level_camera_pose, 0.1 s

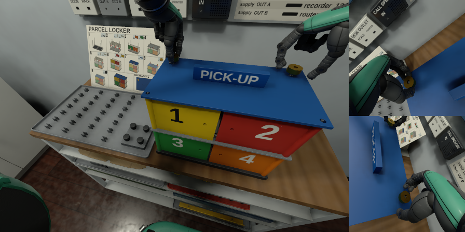R 278 185 309, 0 100 0, -63 0 77, 50, tips 15 14 124, 24 79 126, 6 79 125, -10 40 66, -21 39 60. L -10 184 392, 0 100 0, -27 0 -96, 21, tips 15 -28 124, 23 -65 125, 6 -63 125, -10 -43 56, -22 -42 51. Base. Head 15 40. Camera 477, -3 74 67, 100 4 0
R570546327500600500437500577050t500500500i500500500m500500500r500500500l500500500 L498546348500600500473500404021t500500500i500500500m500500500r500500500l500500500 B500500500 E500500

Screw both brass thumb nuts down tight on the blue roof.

R569546327500600500437500578050i500499500l499500499 L497546348500600500473500404006t500488497i499506498m500507497l501501501
